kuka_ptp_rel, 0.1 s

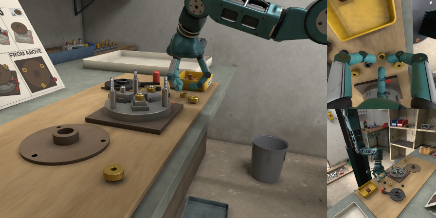R joints -19 1 104 -29 -78 -132, 428 67 33, -1 0 -100, -87 49 1, 28, tips 0 -22 136, 19 11 136, -20 11 136. Torso joints 794. Base. Camera 21 681 237, 58 -74 -34, -78 -62 2

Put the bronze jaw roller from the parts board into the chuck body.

PTP_REL {A1 0.05, A2 -0.11, A3 -0.56, A4 -0.05, A5 0.61, A6 0.29}
